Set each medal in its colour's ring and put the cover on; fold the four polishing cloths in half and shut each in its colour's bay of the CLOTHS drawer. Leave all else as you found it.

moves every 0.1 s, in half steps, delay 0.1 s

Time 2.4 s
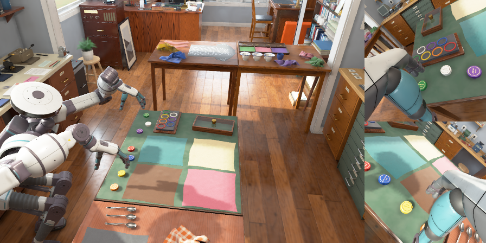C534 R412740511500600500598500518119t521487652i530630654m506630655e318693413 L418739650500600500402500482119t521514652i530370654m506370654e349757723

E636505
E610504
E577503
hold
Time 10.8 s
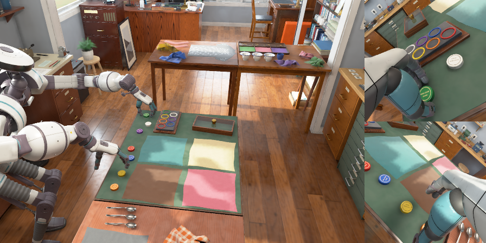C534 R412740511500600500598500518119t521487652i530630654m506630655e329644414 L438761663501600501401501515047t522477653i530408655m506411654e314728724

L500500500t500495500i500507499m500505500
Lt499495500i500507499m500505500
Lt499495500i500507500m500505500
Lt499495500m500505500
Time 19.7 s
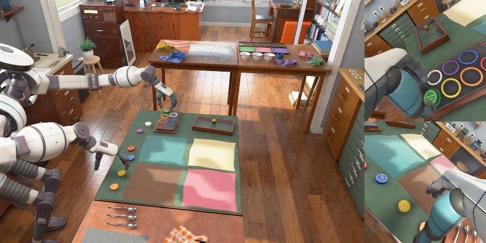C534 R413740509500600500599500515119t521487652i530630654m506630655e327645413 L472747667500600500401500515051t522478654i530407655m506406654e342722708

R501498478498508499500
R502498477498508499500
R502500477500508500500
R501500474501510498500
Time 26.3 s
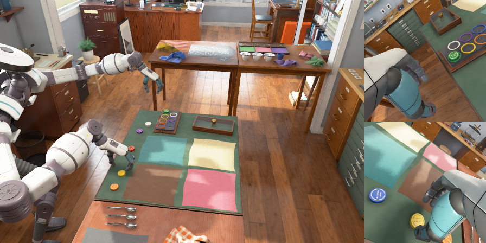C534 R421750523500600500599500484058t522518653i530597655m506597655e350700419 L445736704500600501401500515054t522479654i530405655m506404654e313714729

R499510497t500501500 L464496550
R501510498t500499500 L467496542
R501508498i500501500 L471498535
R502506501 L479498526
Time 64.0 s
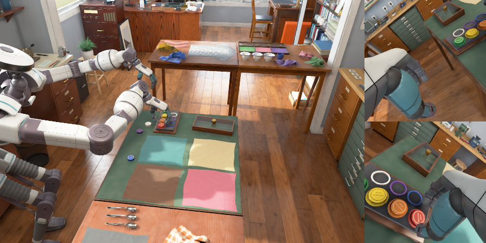C534 R465747623500600500599500485048t521524653i530592654m506593654e403706518 L434735719500600501401500515054t522479654i530405655m506404654e301711735

R480484458
R472490445
R466494434
R461500423
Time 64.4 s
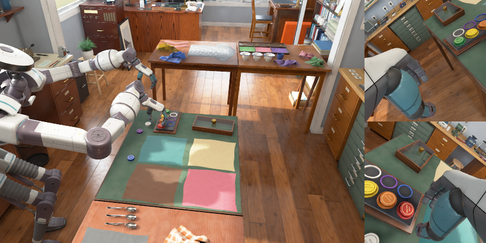C534 R460744614501600500599499484048t521524653i530592654m506593654e403705509 L434735719500600500401500515054t522479654i530405655m506404654e301711735

R456502414e484506409
R453504410e481500403
R450502411
R451504414
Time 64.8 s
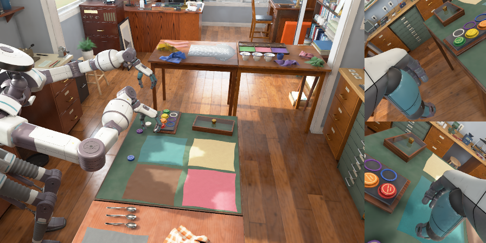C534 R451744596501600500599499484048t521524653i530592654m506593654e400707491 L434735719500600501401500515054t522479654i530405655m506404654e301711735

R453506415
R454504413e466500412
R453500410e462494410
R455502411e459496413
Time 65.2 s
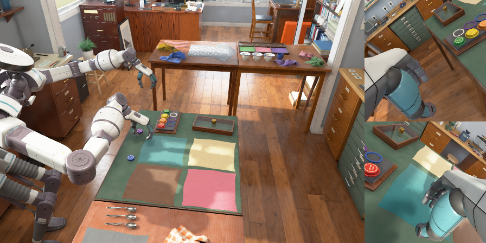C534 R441745578501600500599499484048t521524653i530592654m506593654e393708472 L435735719500600500401500515054t522479654i530405655m506404654e301711735

R458506415t500499500e455498416
R460510420e453496419
R463514428
R470526445
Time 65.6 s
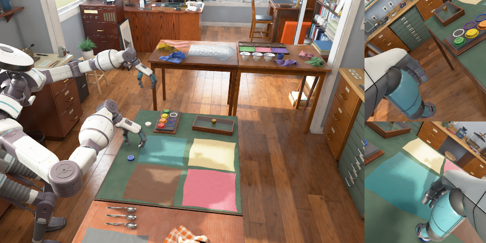C534 R432746561501600500599499484049t521523653i530592654m506593654e384707454 L434735719500600501401500515054t522479654i530405655m506404654e301711735

R481534460
R490540478
R496542489
R498538495
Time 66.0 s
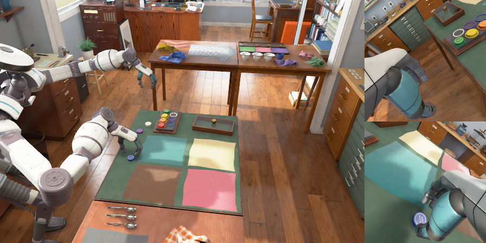C534 R428753554500600499599499484049t521523653i530592654m506593654e377709445 L434735719500600501401500515054t522479654i530405655m506404654e301711735

R497530497
R499520497e495502496
R501512498
R502506501
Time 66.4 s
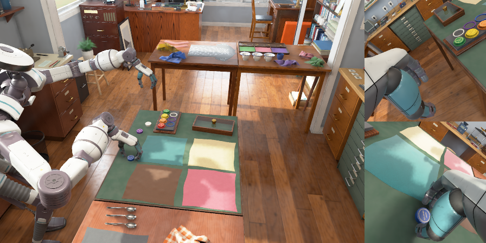C534 R428759553500600499599500484049t521523653i530592654m506593654e375712445 L434734719500600501401500515054t522479654i530405655m506404654e301711735

hold
hold
hold
R498500499
R496502498
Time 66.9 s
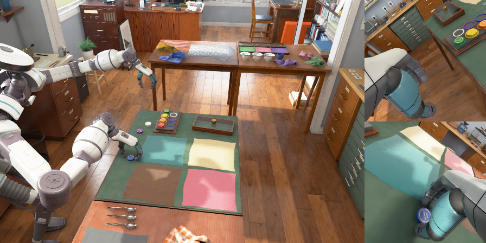C534 R428760553500600499599500484049t521523653i530592654m506593654e375712445 L434735719500600501401500515054t522479654i530405655m506404654e301711735

hold
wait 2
Rt500504500i500497500m500497500
Rt500505500i500496500m500495500
Rt500505500i500496500
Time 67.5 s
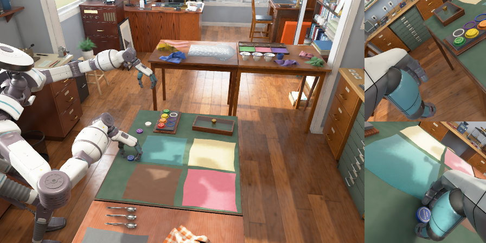C534 R428760553500600499599500484046t521525653i530591654m506591654e375712444 L434735719500600501401500515054t522479654i530405655m506404654e301711735

Rt500504500i500496500m500495500
Rt500504500i500496500m500495500
Ri500496500m500495500
Rt500504500i500496500m500495500
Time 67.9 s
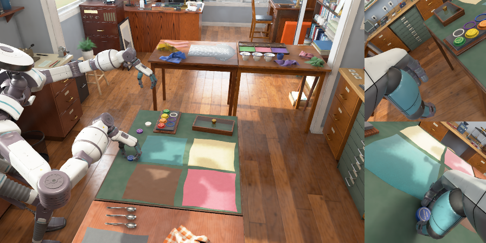C534 R428760553500600499599500484035t521530653i530586654m506585654e375712444 L434735719500600501401500515054t522479654i530405655m506404654e301711735

Rt500504500i500496500m500495500
Rt500501500i500501500m499500500
Rt500504499i500498499m500499499
Rt501509498i500495499m500498499
Rt501512497i499493498m500496498
hold
Rt500509498i500494499m500496499
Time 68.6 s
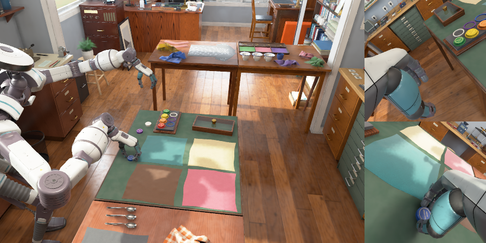C534 R428760553500600499599500484030t522532653i530583654m506583654e375712444 L434735719500600501401500515054t522479654i530405655m506404654e301711735

Rt500507499i500495500
hold
Ri500495499
R500498500m501497499
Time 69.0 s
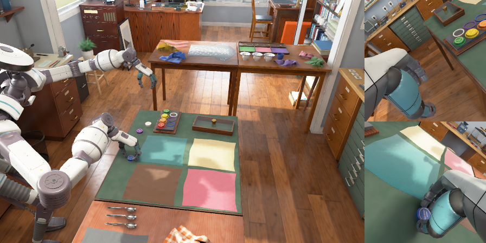C534 R428760553500600499599500484030t521532653i530583655m505582654e375712444 L434735719500600501401500515054t522479654i530405655m506404654e301711735

R500492500
R503480503
R506466507
R509458513502500501500m500498500
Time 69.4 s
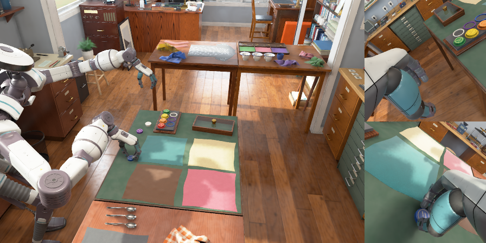C534 R428757553500600499599500484021t522538652i530579654m506580654e375711445 L434735719500600501401500515054t522479654i530405655m506404654e301711735

R511454518t500502500i500498500
R519460531t500496501i500502501m499501501e530480531
R529468546t500499501i500499501m499498501
R542480563t500501501i500498501m500496501
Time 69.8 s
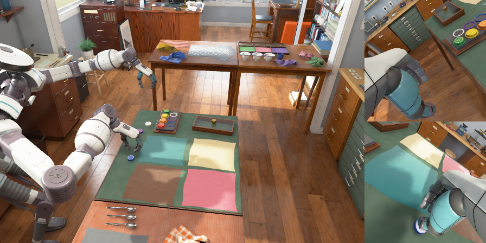C534 R431748558500600500599500484020t522538652i530579654m506579654e379708448 L434735719500600501401500515054t522479654i530405655m506404654e301711735

R549492575i500496500
R556500580t500504500i500495500m500495500
R556502579t499504500i500495500m500494500e541500578
R556498579t499504500i500495500m500494500e538496577
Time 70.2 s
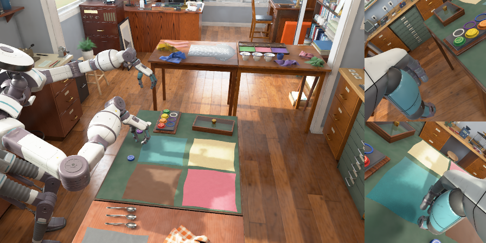C534 R442747574499600500599501484013t522541653i530574655m506573655e389709464 L435735719500600501401499515054t522479654i530405655m506404654e301711735

R557492577t500504500i500495500m500494500e535492578
R556492579t500504500i500494500m500494500
R557494581t500504500i500494500
R558500586t500504500
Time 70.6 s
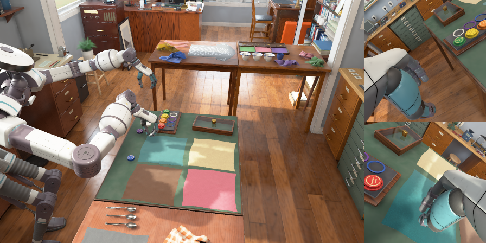C534 R454745590499600500599501484001t521545653i530568655m506566655e397707481 L434735719500600501401500515054t522479654i530405655m506404654e301711735

R556502585t500504500e522494587
R554500584e518490585
R551498581t500504499i500496499m500498499e515488586
R551498581t501508497i499493497m500497498e511490586
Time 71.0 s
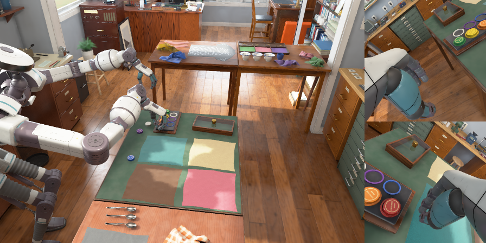C534 R465745608499600500599501484000t521549653i530565655m506564655e402706501 L434735719500600501401499515054t522479654i530405655m506404654e301711735

R553500577t501511496i499491497m500496498e507490587
R553500572i499492497e502492582
R549498562e501488575
R537504550
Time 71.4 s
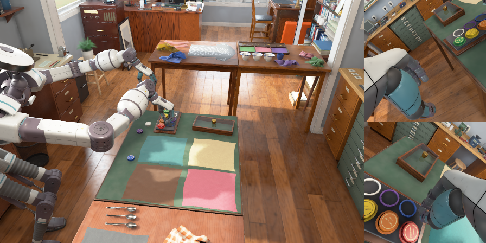C534 R476745623499600500599501484000t521551652i530564655m506561653e404703520 L434735719500600501401500515054t522479654i530405655m506404654e301711735

R524516535
R511526518
R506528505
R503524499
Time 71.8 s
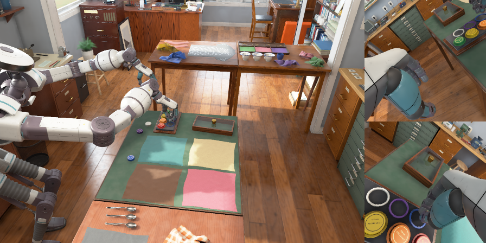C534 R480749630499600500599501484000t521551652i530564655m506561653e403703530 L434735719500600501401500515054t522479654i530405655m506404654e301711735

R500516500
R500508500
hold
hold
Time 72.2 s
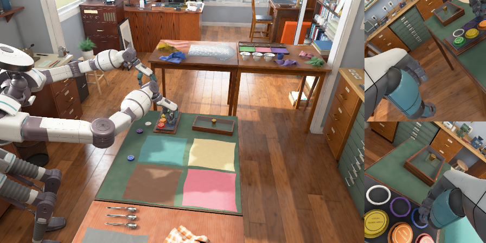C534 R480752630500600500599500484000t521551652i530564655m506561653e403705530 L434735719500600501401500515054t522479654i530405655m506404654e301711735

hold
R498488499
R496476498500498500500i500493497m500500499
R492468490t501501499i500501499m500507501
R484470477t501485501i500517501m500518502e504486467
